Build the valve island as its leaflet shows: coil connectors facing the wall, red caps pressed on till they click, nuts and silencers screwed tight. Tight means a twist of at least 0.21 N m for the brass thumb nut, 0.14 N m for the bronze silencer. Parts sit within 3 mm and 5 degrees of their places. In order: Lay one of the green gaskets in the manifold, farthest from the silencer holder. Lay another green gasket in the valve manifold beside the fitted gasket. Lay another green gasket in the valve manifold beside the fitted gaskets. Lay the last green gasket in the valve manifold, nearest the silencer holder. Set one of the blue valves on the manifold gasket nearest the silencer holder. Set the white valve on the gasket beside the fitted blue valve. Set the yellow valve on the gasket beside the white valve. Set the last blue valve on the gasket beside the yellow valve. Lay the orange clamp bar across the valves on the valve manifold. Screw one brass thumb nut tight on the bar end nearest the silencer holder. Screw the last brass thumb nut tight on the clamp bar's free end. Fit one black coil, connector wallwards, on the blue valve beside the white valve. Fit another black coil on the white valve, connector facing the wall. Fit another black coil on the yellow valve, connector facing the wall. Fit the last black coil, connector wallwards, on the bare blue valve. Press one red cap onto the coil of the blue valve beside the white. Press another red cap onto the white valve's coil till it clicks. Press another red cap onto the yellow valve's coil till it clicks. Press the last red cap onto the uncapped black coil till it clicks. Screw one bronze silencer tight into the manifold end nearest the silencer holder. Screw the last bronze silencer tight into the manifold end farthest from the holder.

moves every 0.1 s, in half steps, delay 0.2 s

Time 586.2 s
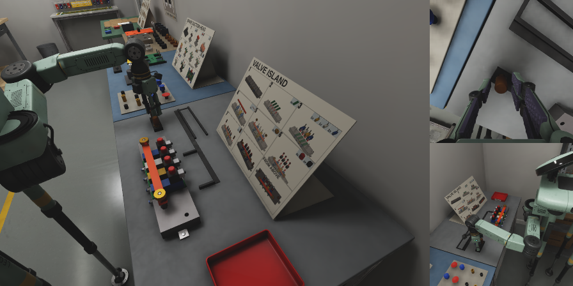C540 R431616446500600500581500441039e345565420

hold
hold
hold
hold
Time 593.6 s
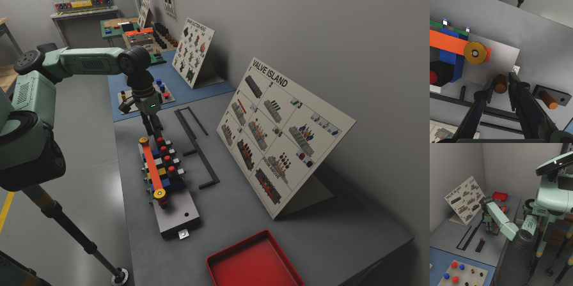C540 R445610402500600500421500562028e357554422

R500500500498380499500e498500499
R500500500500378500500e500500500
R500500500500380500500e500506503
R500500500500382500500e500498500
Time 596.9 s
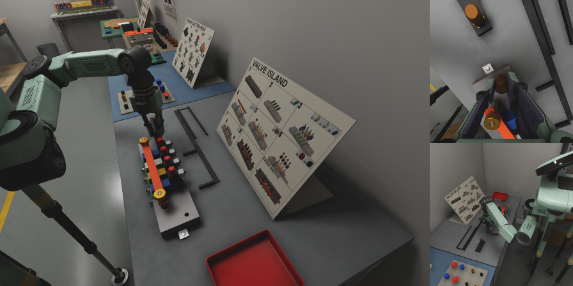C540 R445611402500600500595500468022e359564426

R498500499500620500500e498498499
R499500502500620500500e498498499
R499500502500622500500e500510503
R499500502500622500500e500502500
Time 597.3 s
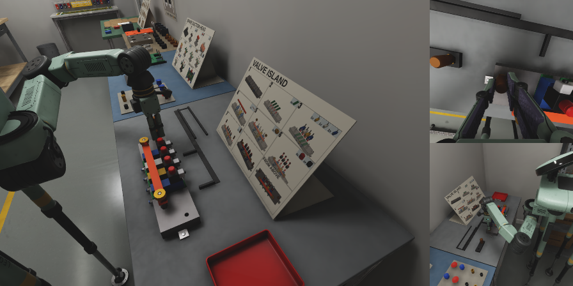C540 R445611402500600500536500407022e358564426

R499500502500620500500e502506501
R499500502500620500500e498496499
R499500502502622501500e500498500
R499500502502618501500e500498500
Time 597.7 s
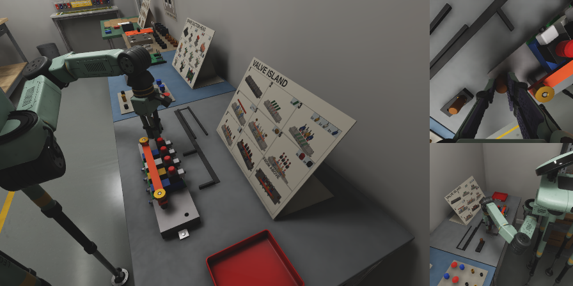C540 R445611402501600500449500414022e358565426

R499500502500620500500e498498499
R499500502500622500500e500502500
R499500502500620500500e500500500
R499500502502620501500e503504503
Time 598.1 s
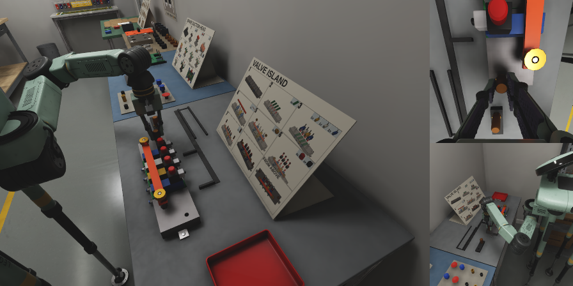C540 R445611402501600499401500485022e358565426

R497500500502620501500e500496500
R497500500500620500500e500502500
R497500500500618500500e497494497
R499500502500600500500
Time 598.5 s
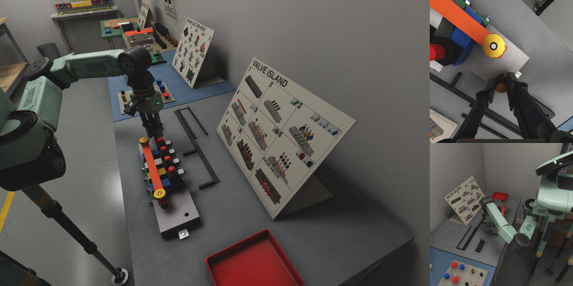C540 R445611402500600500426500568022e359565426

R499500502502582501500e508516507
R499500502502548501500
R499500502500516500500
hold
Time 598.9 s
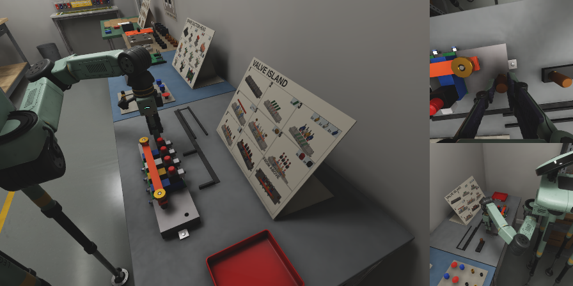C540 R445611402500600500485500599022e360567427

hold
R499500502502462501506
R499500502502422501500
R499500502500396500500
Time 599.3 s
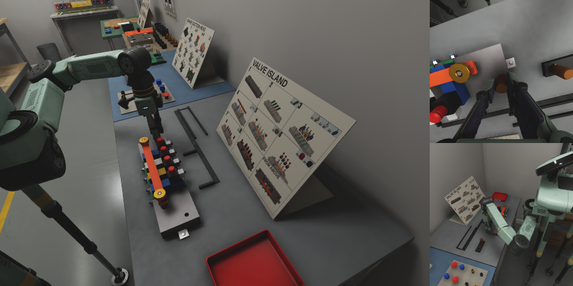C540 R445611402500600499486501599022e359567427

R500500500500386500500e484444478
R500500500500380500500
R500500500500380500500e493462483
R500500500500382500500e495486493
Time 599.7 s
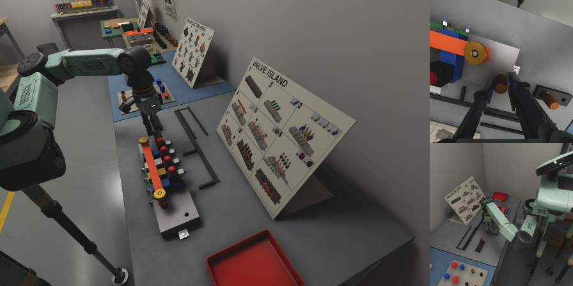C540 R445611402500600500414500551028e357555422

R502500501500380500500e499502502
R500500500500382500500e499502502
R500500500501380498500e498498499
R500500500501380498500e499506502
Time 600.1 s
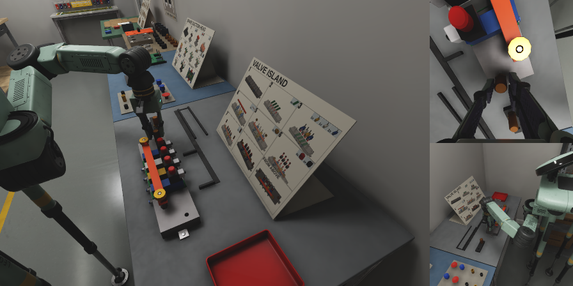C540 R445611403500600500403500477028e356554422

R500500500500378500500e500502500
R500500500500382500500e501496498
R500500500500380500500e500498500
R500500500500380500500e498496499
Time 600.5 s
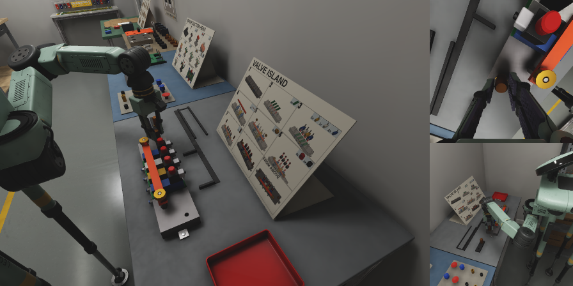C540 R445611403500600500457500410028e356554422

R500500500500382500500e502502501
R500500500500378500500e500500500
R500500500500382500500e498498499
R500500500500382500500e500506503
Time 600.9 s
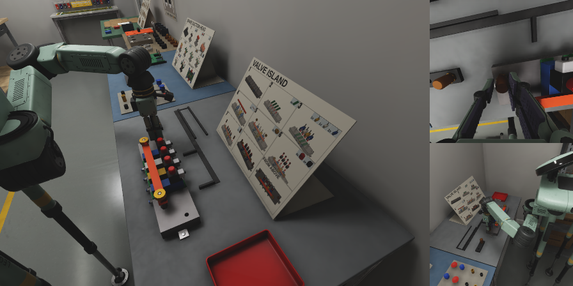C540 R445611402500600500553500415028e356554422

R500500500500378500500e502502501
R500500500500380500500e500498500
R500500500500382500500e500500500
R500500500500382500500e498492496
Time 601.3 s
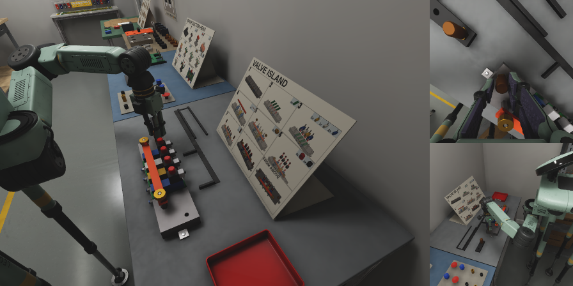C540 R445611403500600500597500477028e356553422

R500500500500382500500e500500500
R500500500500396500500e500496497
R500500500500418500493
R500500500500452500500
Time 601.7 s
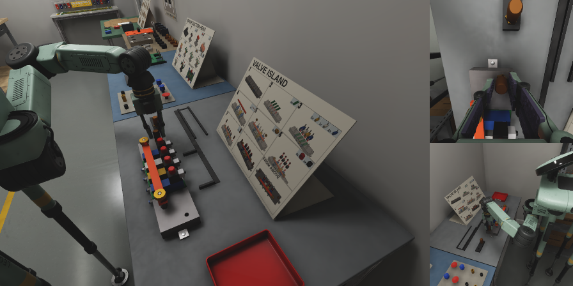C540 R445611402500600500581500559028e356553421

hold
hold
hold
hold
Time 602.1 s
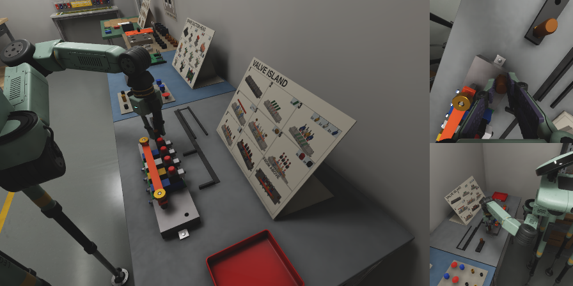C540 R445611402500600500560500580022e356550420

R500500500500536500500
R500500500500576500500
R500500500500602500500e509556526
R500500500500612500500
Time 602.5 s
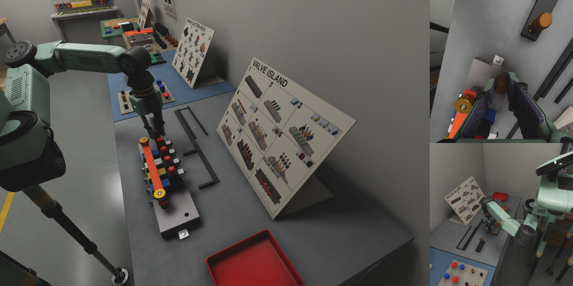C540 R445611402500600500585500553022e356554421

R500500500500618500500
R500500500500622500500e508534512
R500500500500620500500e503516505
R500500500500618500500e497500500
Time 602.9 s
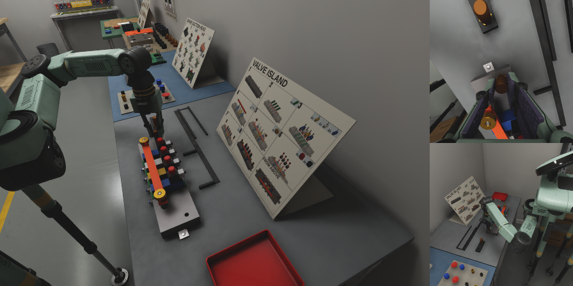C540 R445611402500600500598500478022e359564426

R500502500500618500500e499504502
R500502500500622500500e498496499
R499500502500622500500e497494497
R499500502500620500500e497502500
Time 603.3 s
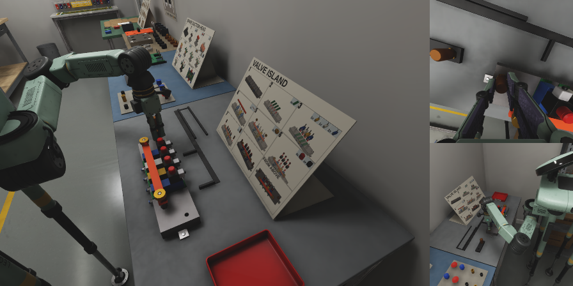C540 R445611402500600500535500406022e359564426

R499500502500618500497e499506502
R499500502500618500496e502506501
R499500502500620500508e498498499
R499500502500620500500e500502500
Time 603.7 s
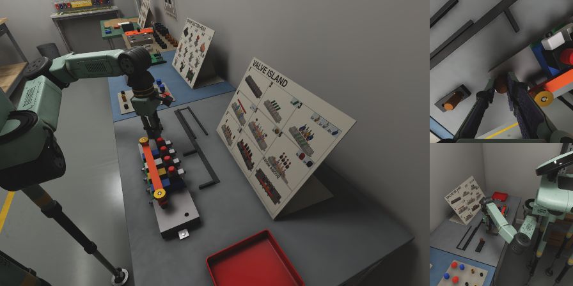C540 R445611402500600500459500409022e359565426

R499500502500620500500e498496499
R499500502502620501500e500496500
R499500502503620500500e498496499
R499500502501620498500e502508501
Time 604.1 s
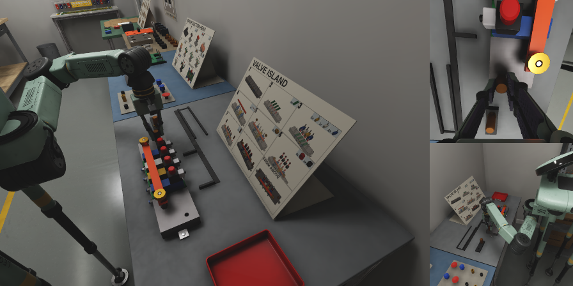C540 R445611402500600500401500485022e359565426

R499500502500618500500e502504501
R499500502500620500500e498496499
R499500502502620501500e502500501
R499500502502618501500e498492499
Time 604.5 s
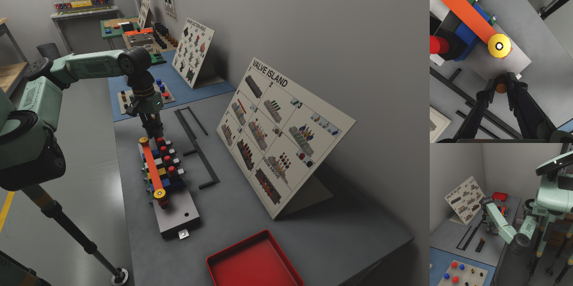C540 R445611402500600499419501558022e359565426

R499500502500604500500e498498499
R499500502500582500500
R499500502500548500500
hold
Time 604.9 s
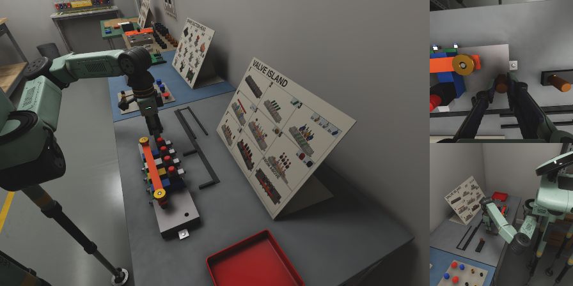C540 R445611402500600499481501598022e359566426

hold
hold
R499500502502462501510
R499500502502424501506
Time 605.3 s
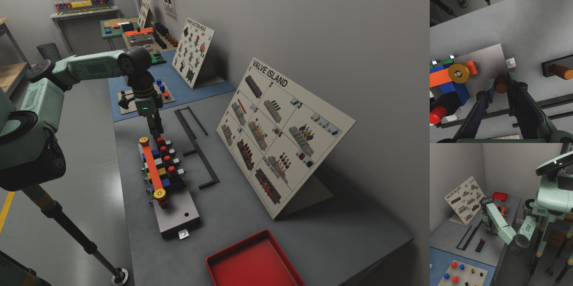C540 R445611402500600499486501599022e359568427

R499500502500400500500e486452482
R500500500500388500500
R500500500500384500500
R500500500500384500500e493470486
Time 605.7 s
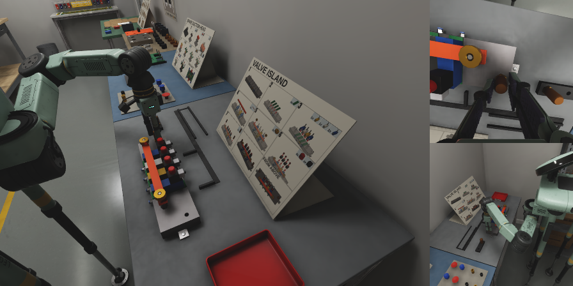C540 R445611402500600500429500570028e357558424

R500500500500384500500e494484492
R500500500501384498500e497498497
R500500500500382500500e497500500
R500500500498384499500e498500499
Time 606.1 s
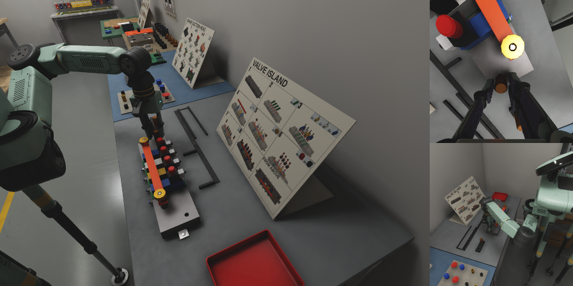C540 R445611402500600500400500491028e356554421

R500500500500384500500e502508504
R500500500500384500500e502504501
R502500501500382500500e500498500
R499500502500382500500e500500500
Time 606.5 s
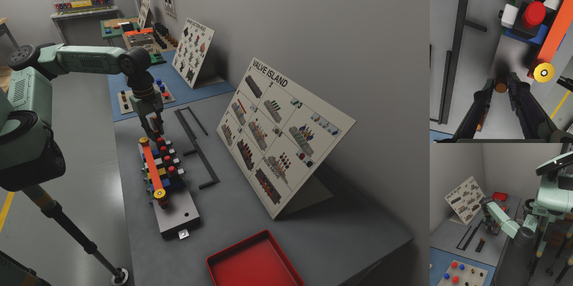C540 R445611402500600500442500419028e356554422

R500500500500384500500e500494497
R500500500500384500500e500500500
R500500500500384500500e503506503
R500500500500386500500e502502501
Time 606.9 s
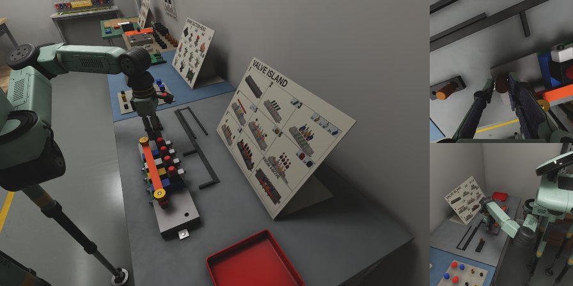C540 R445611402500600500525500403028e356554422

R500500500500400500500e500500500
R500500500500420500489e502508504
R500500500500454500500
R500500500500484500500
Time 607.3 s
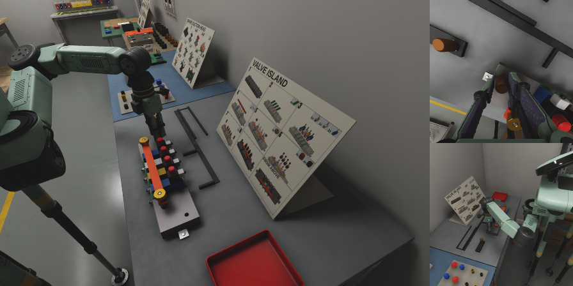C540 R445611402500600500586500449025e356555422

hold
hold
R500500500500500500494
hold
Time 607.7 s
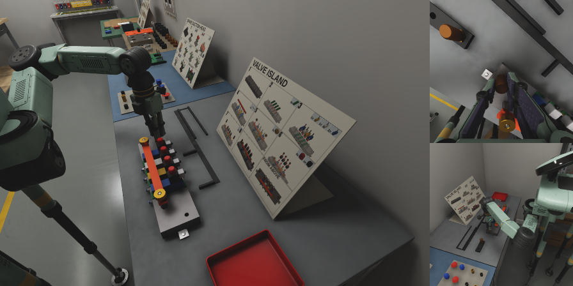C540 R445611402500600500587500451021e357555422

hold
R499500502500536500500
R499500502500574500500
R500500500500600500500
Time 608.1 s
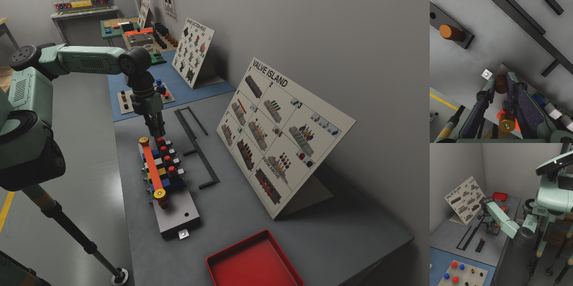C540 R445611402500600500577500436021e357556423

R500500500500610500500
R497500500500616500500e506526508
R497500500500618500500e503520505
R497500500500618500500e500504500
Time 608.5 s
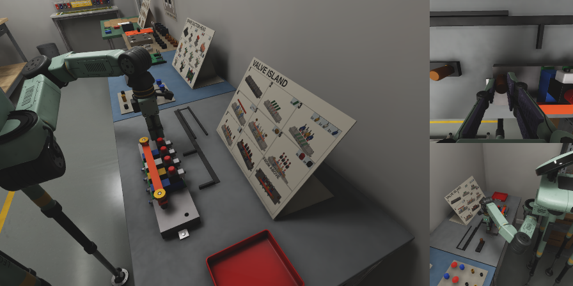C540 R445611402500600500517500402021e359564426

R499500502500616500500e498498499
R499500502502616501500e498494499
R499500502502618501500e502502501
R499500502500618500500e500500500
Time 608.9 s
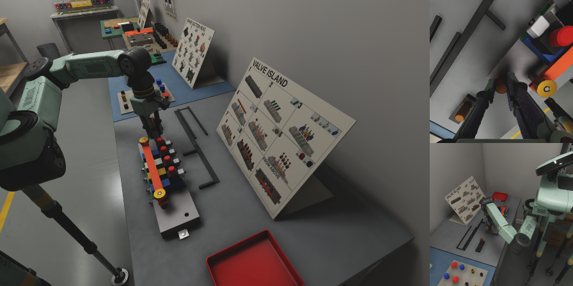C540 R445611402500600500436500423021e359565426

R499498502500618500500e498494499
R499498502501618498500e498498499
R499498502501616498500e495492496
R499498502503620500500e502504501
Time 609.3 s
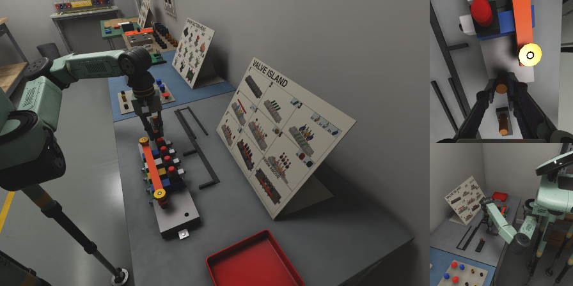C540 R445611402501600499401501510021e359566426

R500500500500480500500e502504501
hold
hold
hold
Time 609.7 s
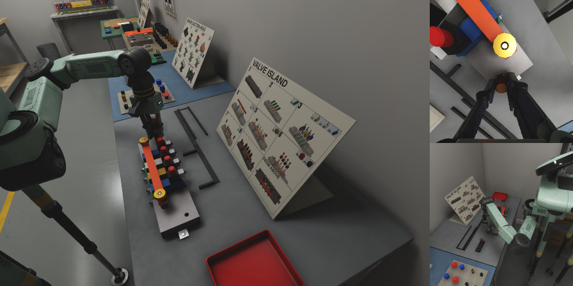C540 R445611402501600500401501515021e359566426

hold
R500500500500522500500
R500500500500542500500e500500500
R500500500500546500500e494484495
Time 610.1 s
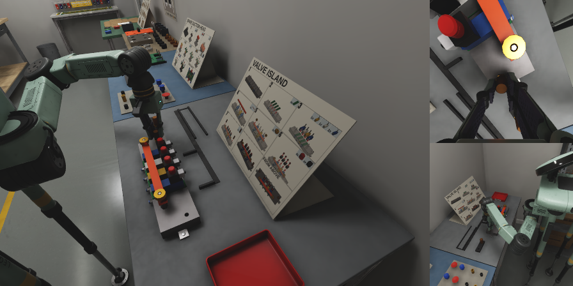C540 R445611402500600499402501518021e359566426

R500500500500540500500
R500500500500524500500
hold
hold
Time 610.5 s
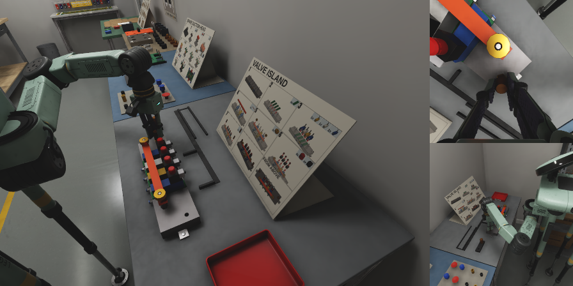C540 R445611402500600499410500543021e359565426

R500500500501514498500
R500500500501528498500
R500500500500530500500
R500500500500524500500
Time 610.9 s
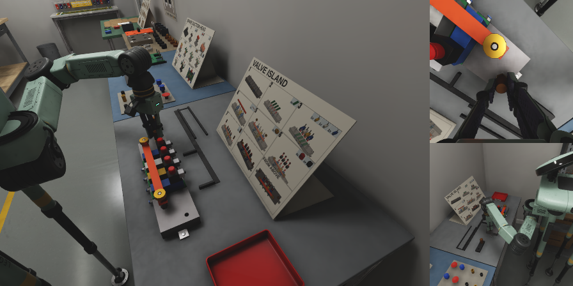C540 R445611402501600500416501555021e359566426

R500500500500514500500
hold
hold
R500500500500502500510
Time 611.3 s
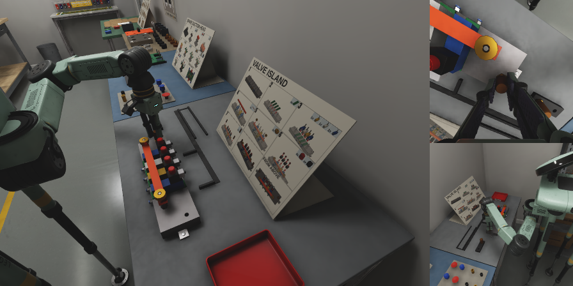C540 R445611402500600499421500561021e360568427

R500500500500502500509
hold
hold
hold
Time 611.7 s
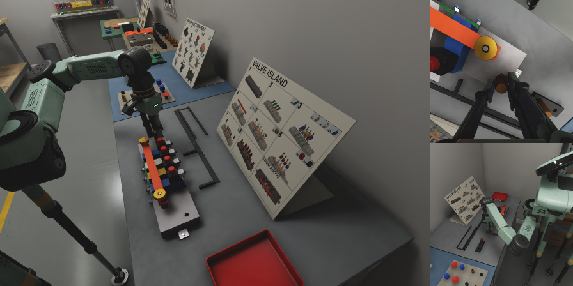C540 R445611402500600500421500562030e360568427

hold
R500470500e491452486
R499442502500496500500e486426477
R497442513500474500500e486438477
R493464526500450500509e480462480
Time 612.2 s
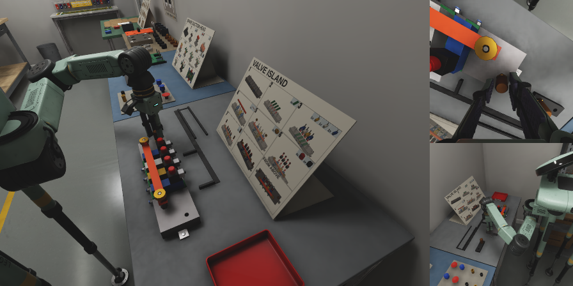C540 R445607402500600500421500561030e358560424

R490482542500430500500e474468478
R488494548500420500500e473468476
R486500549500416500500e474468475
R486500552500416500500e481488486
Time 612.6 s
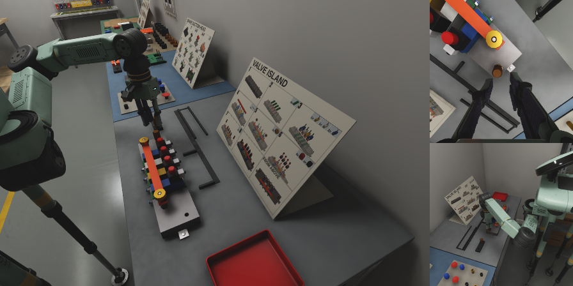C540 R443600410500600500402500518039e354552420

R488500550500416500500e486506495
R488502550500416500500
R486506549500418500500e490504496
R488508548502418501500e493510502
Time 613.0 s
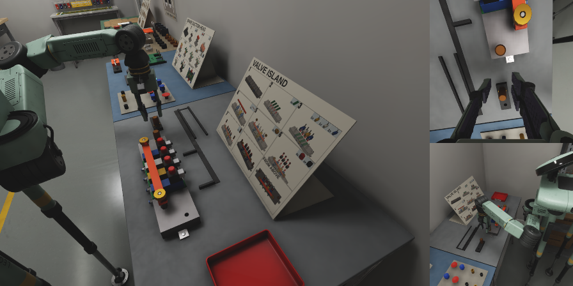C540 R440600420501600499407500463039e350550417

R489514543502424501500
R490520536502434501500e493506499
R495526524501456498500e494530510
R497532516500480500500e495534512
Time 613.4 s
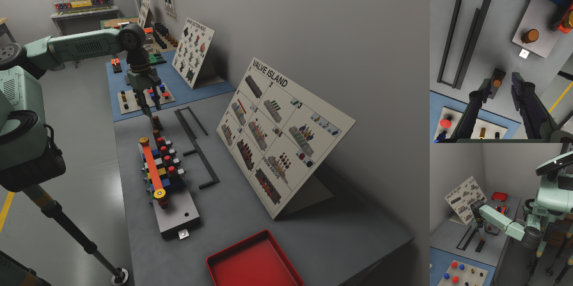C540 R438603430500600500443500418039e349552417

R499522507500494500500e498518506
hold
hold
hold
